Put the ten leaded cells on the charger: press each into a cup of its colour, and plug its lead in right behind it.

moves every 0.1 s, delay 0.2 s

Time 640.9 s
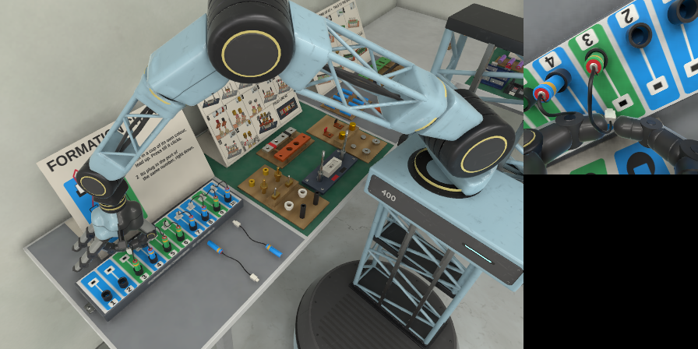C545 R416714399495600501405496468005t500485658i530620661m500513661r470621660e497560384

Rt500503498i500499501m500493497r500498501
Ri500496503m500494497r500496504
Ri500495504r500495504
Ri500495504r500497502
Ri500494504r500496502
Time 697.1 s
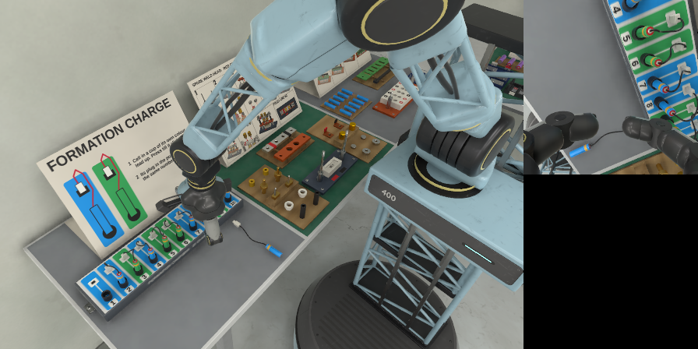C545 R470693401495599511466488593023t500475658i530622659m500522660r470625657e533534354

R522508507502519500500
R521508508502519499500
R521509507501519499500
R522510507501519500500
R523511506501518500500
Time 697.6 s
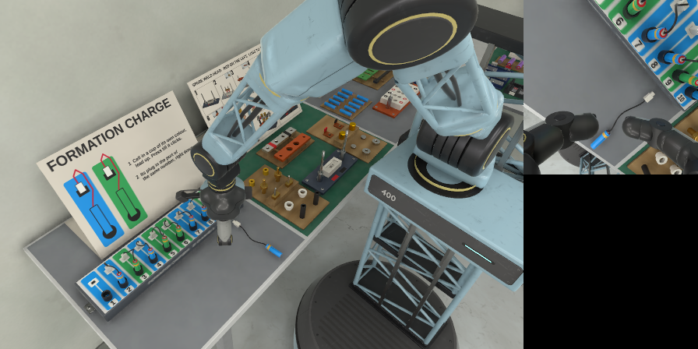C545 R482697405500599514501486599023t500475658i530622659m500522660r470625657e534537348

R524511505500519499500
R524512506500519499500e494511492
R524515506501519500500
R524518505501519500500
R526528505500518500500
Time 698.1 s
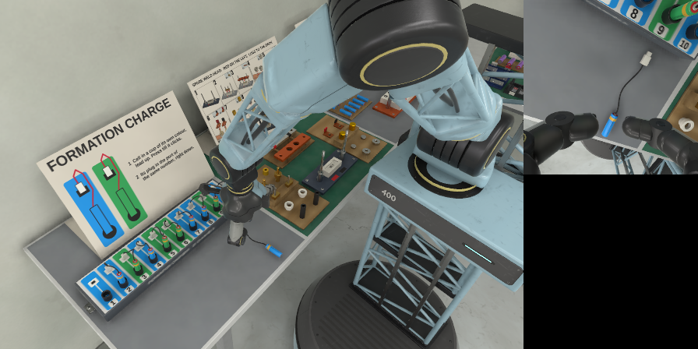C545 R496704409506599514539485591023t500475658i530622659m500522660r470625657e531542344

R525536504499517500500
R520532503500513500500
R513522502500508500500
R507510501500504500500
R503503501
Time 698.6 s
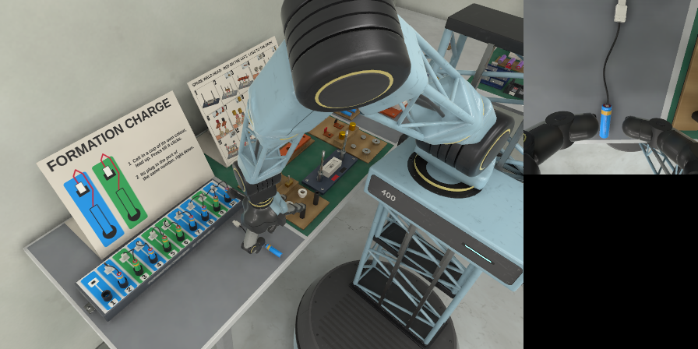C545 R506719410509599512561485578023t500475658i530622659m500522660r470625657e519550349

hold
hold
R499504499t500502500i500502498m500498500
R499509498t500501499m500498499
R499511497t500503499i500499500m500495498r500497502
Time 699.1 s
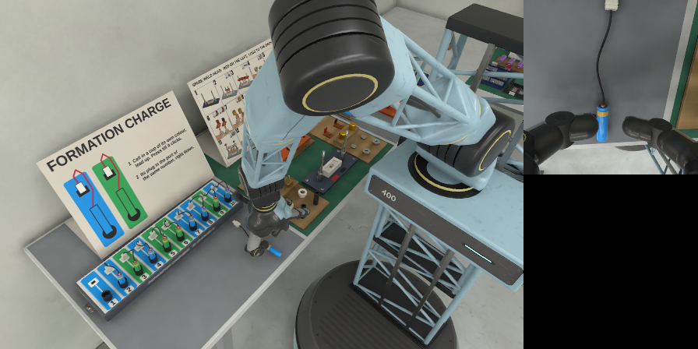C545 R508720411509599512563485576023t500475658i530622659m500522660r470625657e518551349

R499509498t500502500i500503497m500498500r500500499e494509498
R499508499t500501500i500503497m500498500r500499500
R499507500i500506495m500501501r500502498
R499506500t500501500i500503497
R500505500i500505496
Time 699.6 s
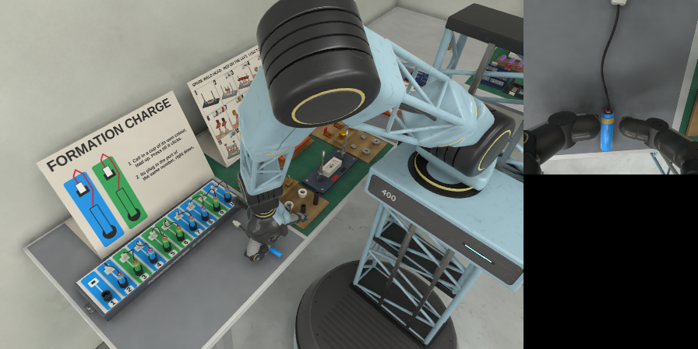C545 R507726409510599512563484576017t500478658i530619662m500518660r470623658e515555349

Ri500503497
hold
hold
Rt500503500m500497500
Rt500505500m500495500
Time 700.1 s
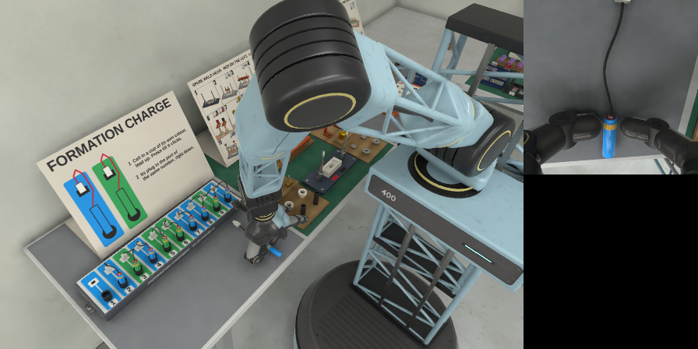C545 R507727409510599512563485576017t500479658i530624657m500519660r470624657e514556349

hold
Rt500504500m500495500
Rt500503500m500495500
Rt500499500m500499500
Rt500500499i500497503m500497498r500498502
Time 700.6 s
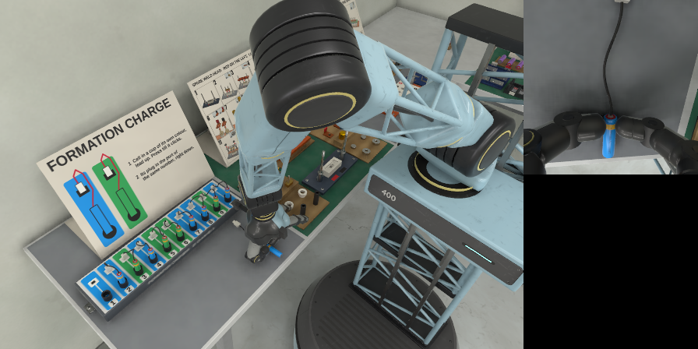C545 R507727409510599512563485576007t500483658i530625657m500514660r470624657e514556349

Rt500501498i500493506m500496497r500495505
Rt500503498m500495497r500493506
Ri500492506m500496498r500492506
Ri500492506r500492506
Ri500492506r500492506
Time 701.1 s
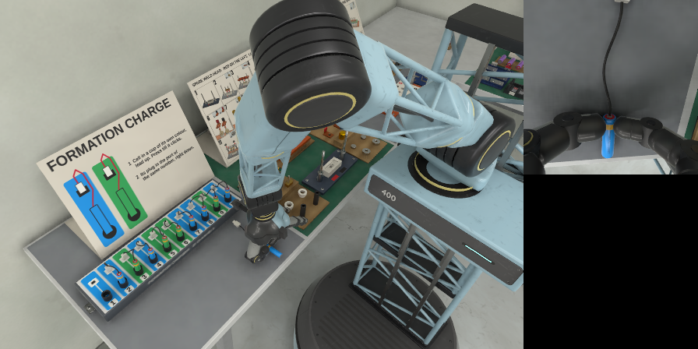C545 R507727409510599512563485576006t500483657i530618663m500513659r470618663e514556349

Ri500492505r500492505
R500498500i500492505r500492505
R500495501i500494504r500492505
R500492501i500493504r500493504
R501491501
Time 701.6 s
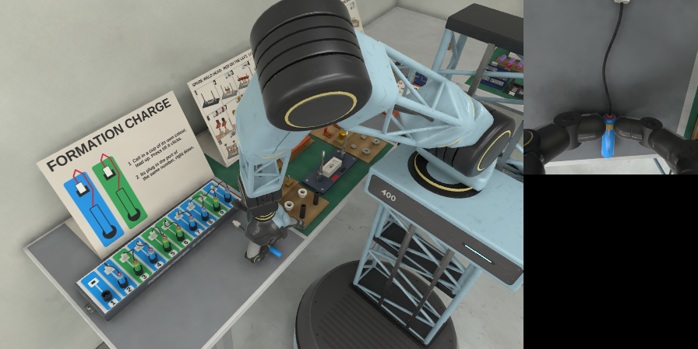C545 R507726410510599512563485576006t500483657i530606671m500513659r470606670e514555349

R501490500i500498501r500496502
R500491500i500498501
R501493500
hold
R500499500
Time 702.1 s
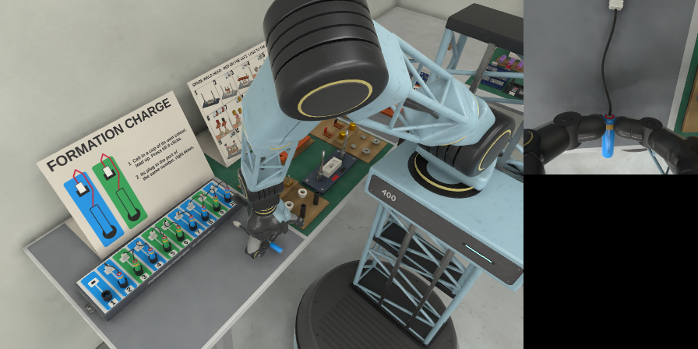C545 R507722410509599512563485576006t500483657i530601674m500513659r470600674e518551349

hold
hold
hold
R499493500501500501500
R497484501503500504500
R495472501506499508500
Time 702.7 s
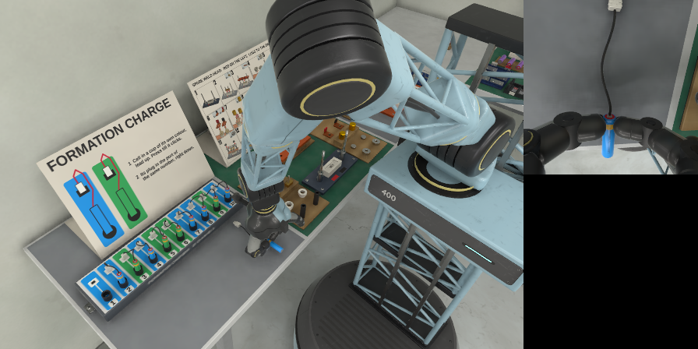C545 R507721410509599512563484576006t500483657i530600674m500513659r470600674e519551348

R492465501509499511500
R489463500511498513500e545470489
R488466498511497513500e543473492
R486470495512496512500e537473502
R484473492512495512500e527471519
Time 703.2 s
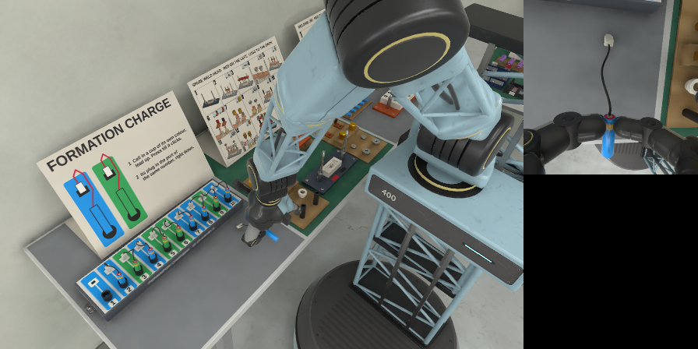C545 R503705410492596526564485576006t500483657i530600674m500513659r470600674e539535346

R480477488512493512500e519477520
R478480486512493512500e515488506
R474485480511493512500e512500488
R471489475511493512500e508509478
R470493474510493511500e506514473
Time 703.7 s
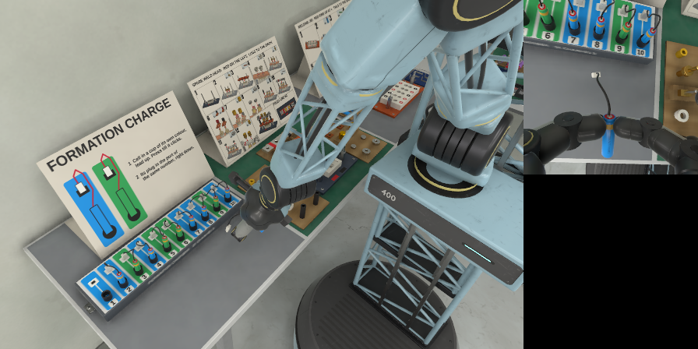C545 R492692405469585542559482579006t500483657i530600674m500512659r470600674e549526349

R470494474509493510500
R470495473508494510500
R469497472508495510500
R470497472507496510500
R471497472507496509500
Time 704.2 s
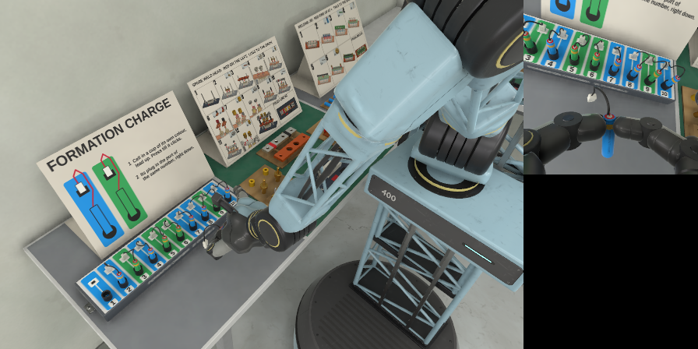C545 R476688392449570550553479582006t500483657i530600674m500512659r470600674e551535335

R470496474506497510500
R469497475506499510500
R469498475505500510500
R468499475505500510500
R467499475504500510500
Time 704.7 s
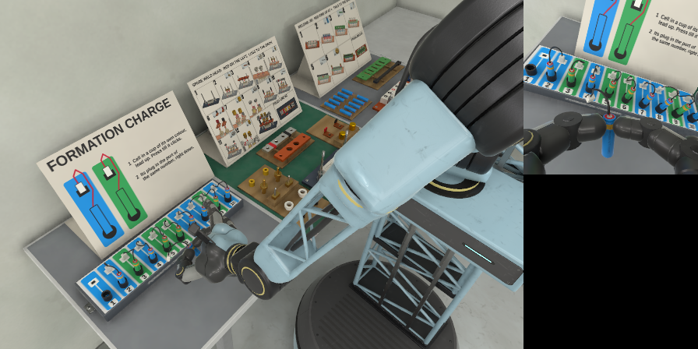C545 R459686378437554556553478582006t500483657i530600674m500512659r470600674e551546323

R467499476504501509500e496528480
R467498478504501509500
R465499479504501510500
R463500480504502511500
R462501483504503512500
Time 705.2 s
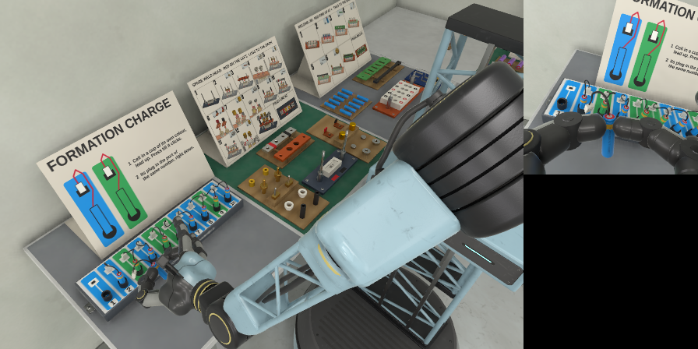C545 R441685366430538561558481579006t500483657i530600674m500512659r470600674e547561313

R465502490504505513500
R468504500505507513500
R471508507505509513500
R473513509504510513500
R476517511504511512500
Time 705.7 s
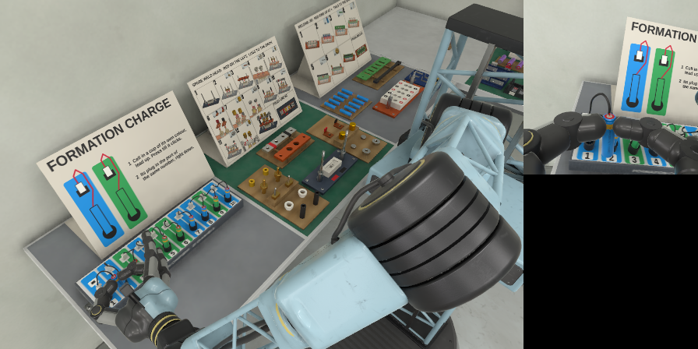C545 R422686361431517571570488571006t500483657i530600674m500512659r470600674e537583308

R478519513503512511500
R483516512502510508500
R489510509502506505500
R496504504501502503500
hold
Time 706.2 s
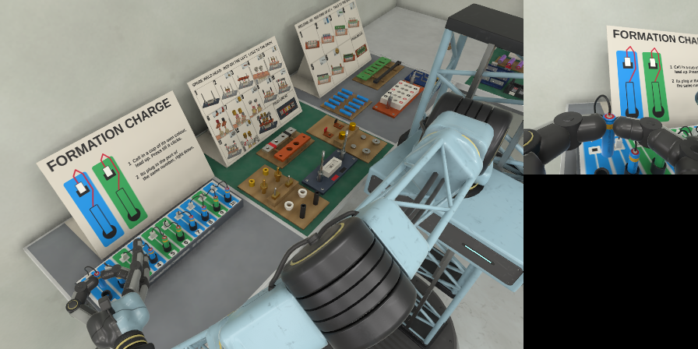C545 R411694367445501584584499555006t500483657i530600674m500512659r470600674e523605311

hold
R500499500t500503499m500497500
hold
hold
hold
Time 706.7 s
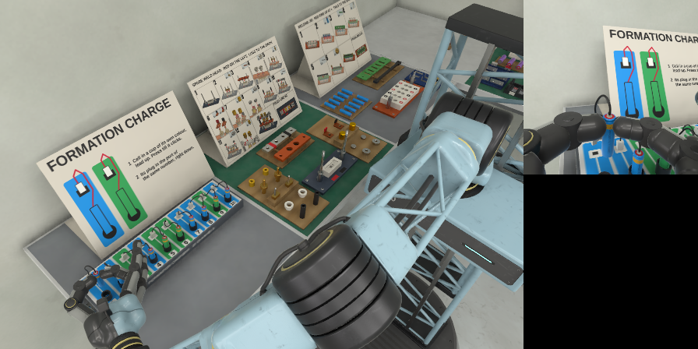C545 R411694368446500584584500554006t500483657i530600674m500512660r470600674e523606311

Rt500504498m500496498
hold
hold
R500502500
R500505500
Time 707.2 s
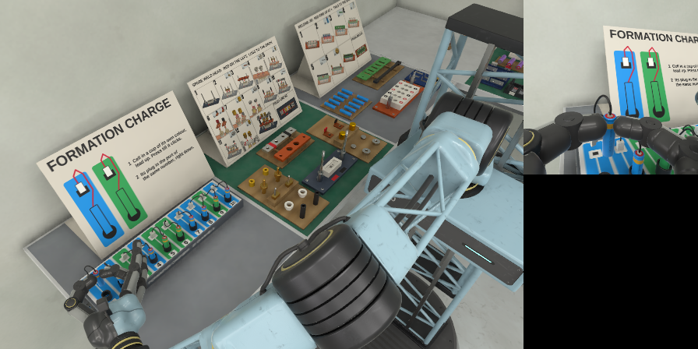C545 R411694368446500584584500554005t500484658i530600674m500513660r470600674e523606311

R500510499500499500500e502509497
R499513499500498500500
R500514499500498500500
R500513500500498500500
R500511500
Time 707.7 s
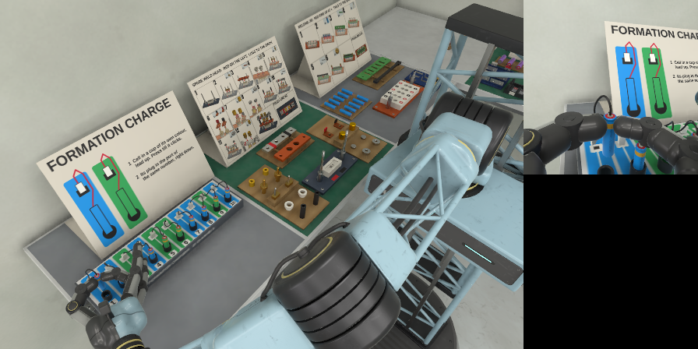C545 R411699367445500583583500555005t500484658i530600674m500513660r470600674e523611310

R500510500
R500507500
R500504500
R500501500
hold
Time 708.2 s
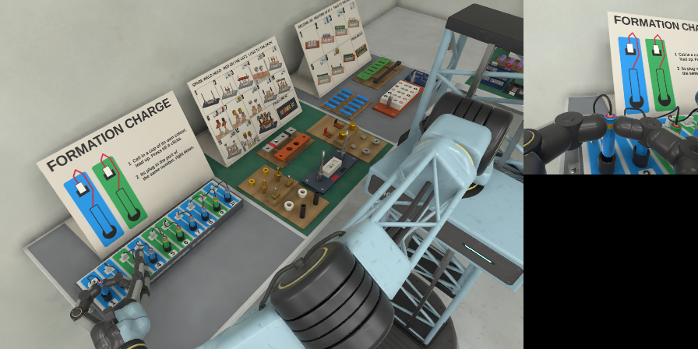C545 R411704367444500583583500556005t500484658i530600674m500513660r470600674e523614310

hold
R500500500
hold
R500501500
hold
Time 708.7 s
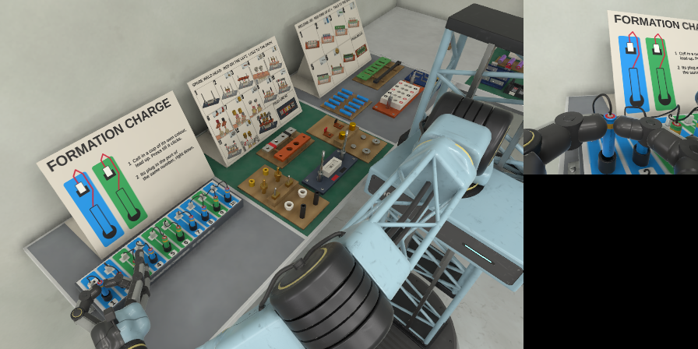C545 R411704367443500582582500557005t500484658i530600674m500513660r470600674e523614310

R500502501
R500503501
R500504500500501500500m500495497
R499505499500502500500
R499505500500504500500
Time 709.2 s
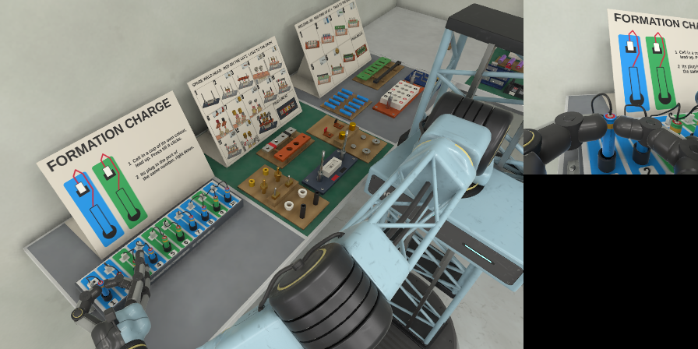C545 R411705368444500583583500556005t500484658i530600674m500513660r470600674e522616310

R499505501500506500500
hold
hold
hold
Rt500504498i500501499m500493496r500501499
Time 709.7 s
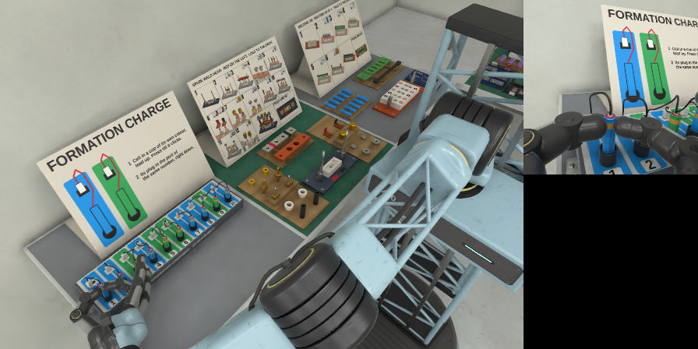C545 R410707368449500586586500551006t500484658i530600674m500513660r470600674e519618313

Rt500508496i500503498m500486493r500503498
Rt500512493i500501499m500480488r500501499
Rt500513493i500498501m500479487r500498501
Ri500495503r500495503
Ri500495503r500495503
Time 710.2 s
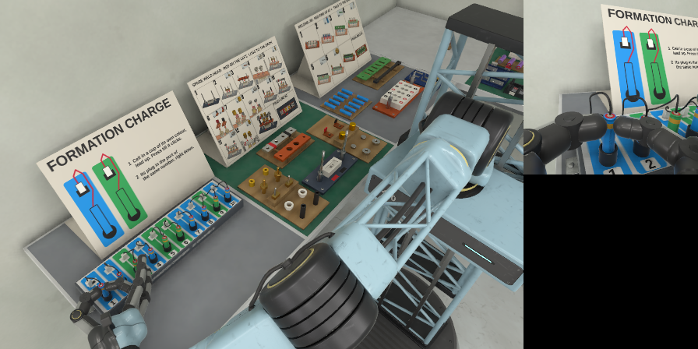C545 R410707368449500586586500551005t500484658i530601673m500513661r470601673e519618313

R500501500i500496502r500496502
R501503500
R500504500
R500504500
R500503500
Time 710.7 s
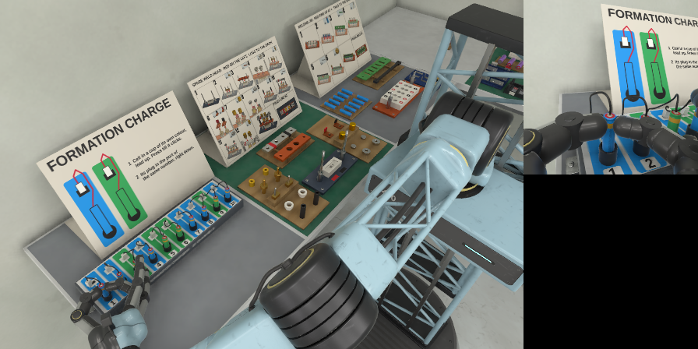C545 R410708367449500586586500551005t500484659i530596676m500512660r470596676e519619313

R500504501
R500505501t500514491i500499500r500499501
R500505500
R500506500
R500505500
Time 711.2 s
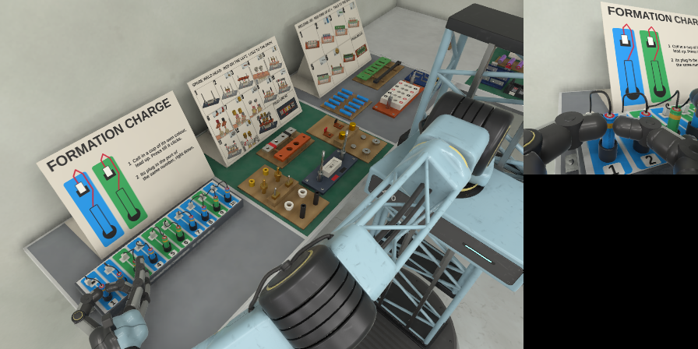C545 R410709368449500586586500551005t500484659i530595676m500512660r470595676e519620313

R500504500
hold
hold
hold
hold
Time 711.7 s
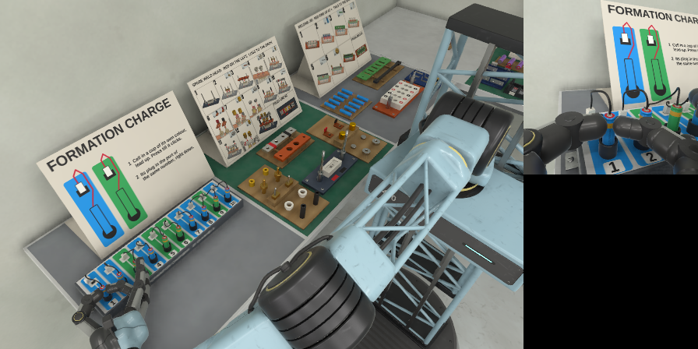C545 R410710367449500586586500551005t500484659i530594676m500512660r470595677e519621313

hold
hold
hold
hold
hold
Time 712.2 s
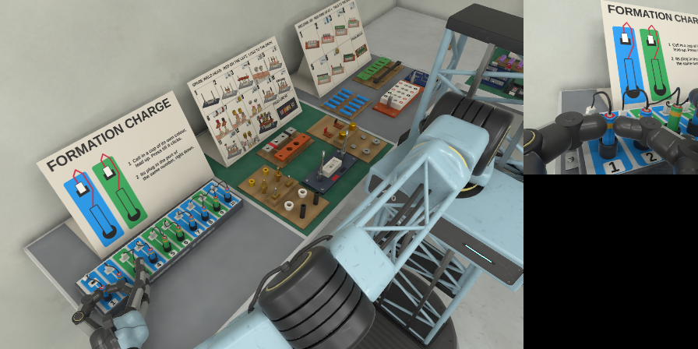C545 R410710367449500586586500551005t500484659i530594676m500512660r470595677e519621313

hold
hold
hold
hold
R500502500
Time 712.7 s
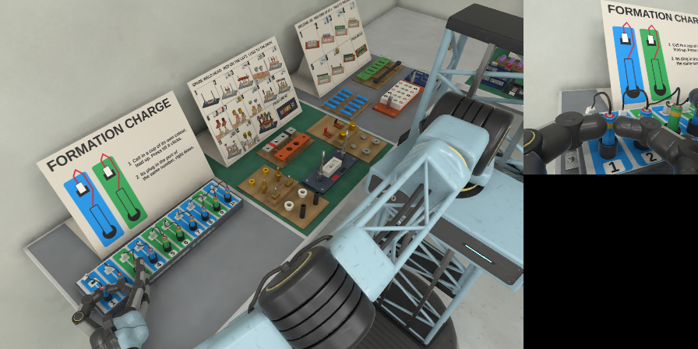C545 R410710367449500586586500551005t500484659i530594676m500512660r470595677e519621313

hold
R500500501
hold
R500499501
hold
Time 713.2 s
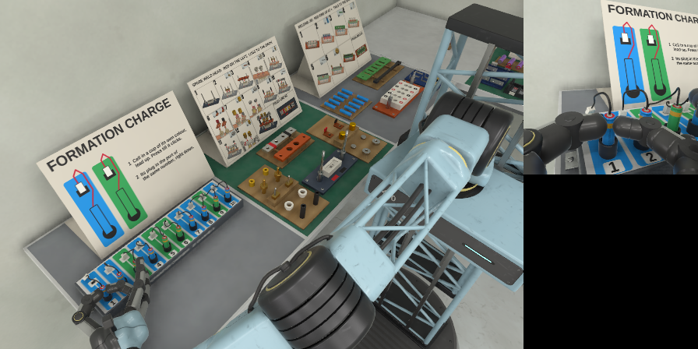C545 R410710368449500586586500551005t500484659i530594676m500512660r470595677e519620313

hold
Rt500507496m500489494
Rt500499500m500499500
R500500500m500501500
Rt500499500
Rt500499500m500502500
Rt500498500m500502500
Rt500494500i500502499m500505500r500502499
Rt500492500i500515492m500508500r500516491
Rt500494500i500520489r500519489
Ri500517490r500519488
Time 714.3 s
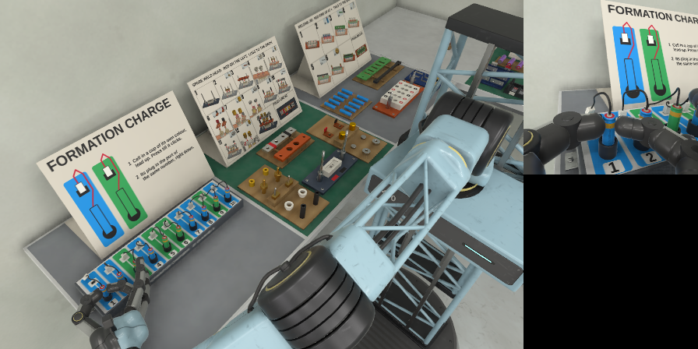C545 R410710368449500586586500551012t500480659i530595676m500516660r470596676e519620313

Rt500499499i500514490r500515489
Ri500512491r500512491
hold
Ri500505496r500504496
hold
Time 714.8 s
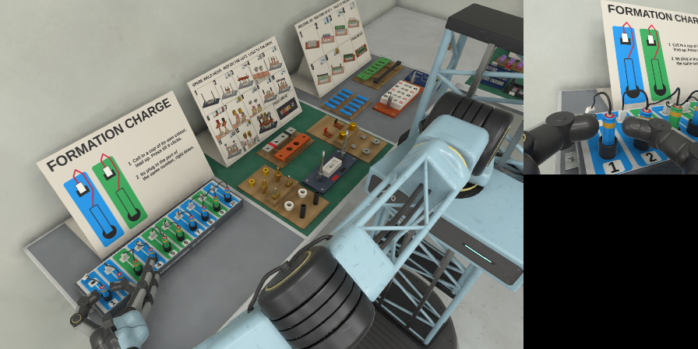C545 R410710368449500586586500551022t500476658i530622660m500522661r470622659e519620313

Ri500501499r500501499
Rr500503497
Rr500503497
Rr500505496
Rr500503497
hold
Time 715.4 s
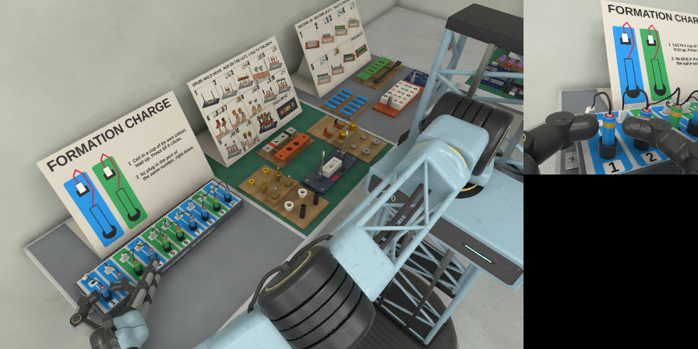C545 R410710368449500586586500551022t500476657i530625657m500522661r470620661e519620313

Rr500504496
Rr500503497
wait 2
R504495494r500503497
R508491489500499498500e510489492
R509489488503496493500r500503497
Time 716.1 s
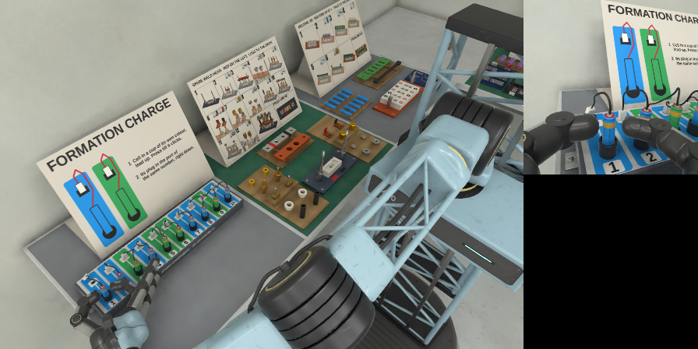C545 R411709367449500586586500551022t500476657i530625657m500522661r470619662e519620313

R507490491505493488500r500506494
R504490495506492486500
R503489497506492485500r500507494
R502488499506492484500
R501486500506492484500r500503497
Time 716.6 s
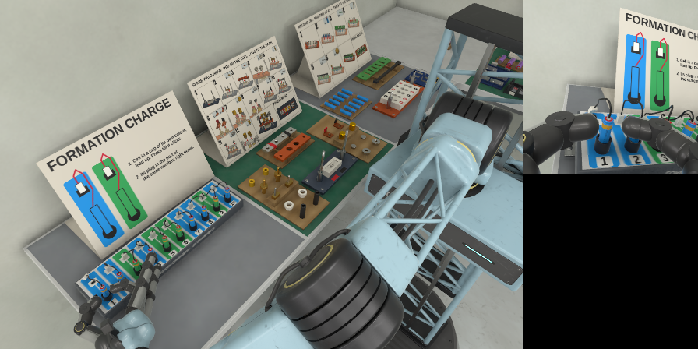C545 R414704362440505580577478560022t500476657i530625657m500522661r470619662e525608309

R501485500506492484500r500503497
R501485499505491484500
R500484500505491484500r500505496
R501483501505491485500e508466506
R501484501504491485500r500503497e508467507
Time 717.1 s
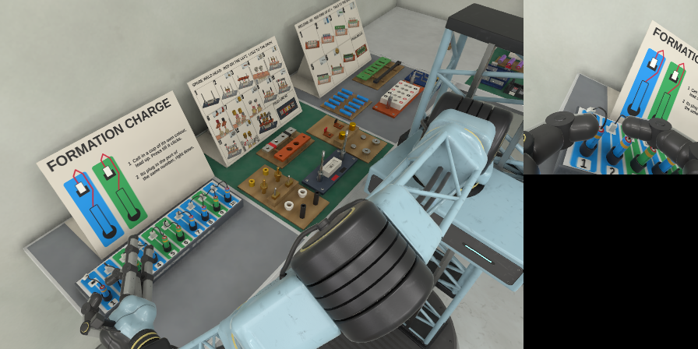C545 R414696362430516570556451567023t500476657i530625657m500522661r470622659e529591311

R501486500504491485500
R500487500505490485500
R500489501505490485500
R501491501505490485500
R500493501504489486500
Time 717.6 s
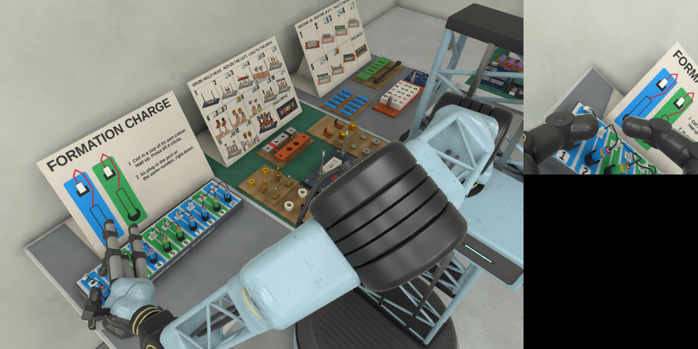C545 R414689362425530559527433569023t500476657i530625657m500522661r470625657e532574316

R500496501505489486500
R500497502506489486500
R498498502505488486500
R496498504505488487500
R496499505505488487500
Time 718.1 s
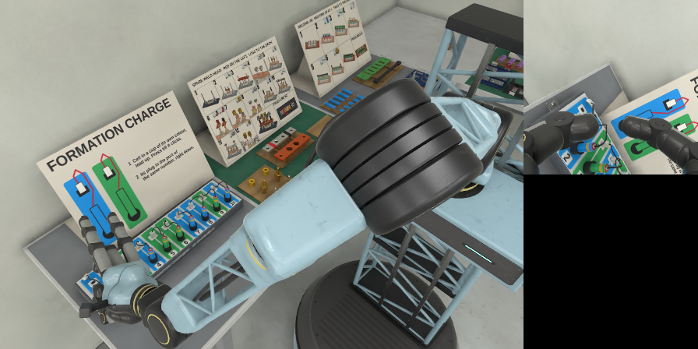C545 R414688362424545547494423564023t500476657i530625657m500522661r470625657e533562323

R496499505506487487500
R495498506506487488500
R494498506506487488500
R494499506506487488500
R494498507506486489500
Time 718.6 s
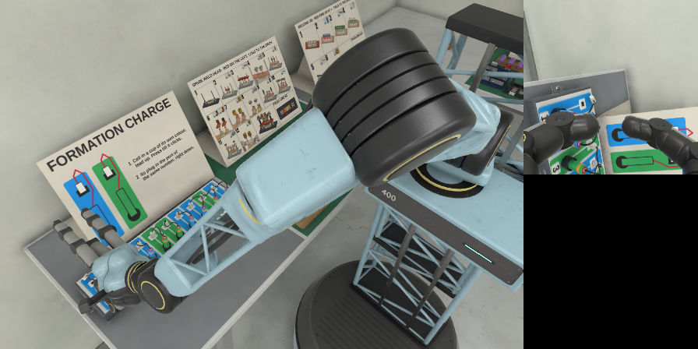C545 R411687365426557535462421549023t500476657i530625657m500522661r470625657e531555330

R493498507506486490500
R493498507506486490500
R492498506506486490500
R493498507506485490500
R493499506506485491500
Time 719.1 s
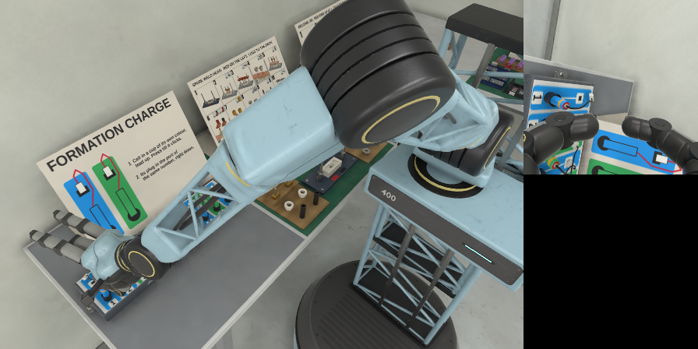C545 R408687368431568525438427527023t500476657i530625657m500522661r470625657e528550339

R494499506506485491500
R494499506507485491500
R495500506507485492500
R495501505506485492500
R495501506506485492500
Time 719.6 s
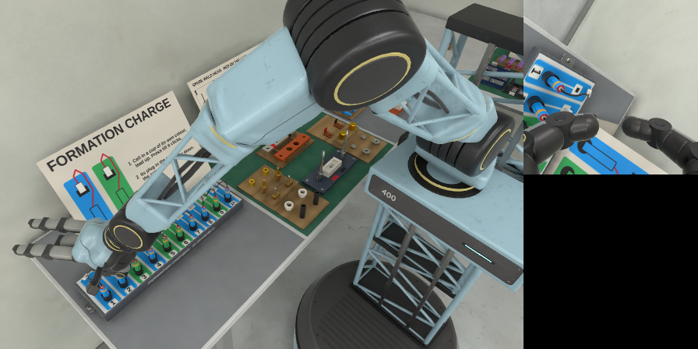C545 R405687371437576516423437497023t500476657i530625657m500522661r470625657e523546349

R495501505507485492500
R495502504507485493500
R495504503507484493500
R495505505508485493500
R495506504508485492500
